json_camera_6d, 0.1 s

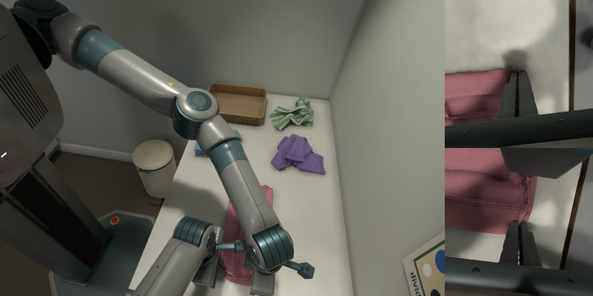R -2 343 708, 21 63 75, -19 77 -60, 3. L 99 357 694, 2 64 77, -20 76 -62, 3. Base. Camera 772, -1 -67 -74
{"right": {"position": [-0.002, 0.343, 0.708], "rotation": [0.959, 0.013, -0.283, -0.189, 0.775, -0.603], "gripper": 0.003}, "left": {"position": [0.099, 0.357, 0.694], "rotation": [0.980, 0.141, -0.140, -0.198, 0.758, -0.621], "gripper": 0.003}, "base": [0.000, 0.000, 0.000]}

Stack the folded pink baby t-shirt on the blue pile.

{"right": {"position": [0.000, 0.328, 0.705], "rotation": [0.961, 0.014, -0.276, -0.190, 0.760, -0.621], "gripper": 0.001}, "left": {"position": [0.100, 0.343, 0.690], "rotation": [0.980, 0.140, -0.140, -0.197, 0.757, -0.623], "gripper": 0.001}, "base": [0.000, 0.000, 0.000]}
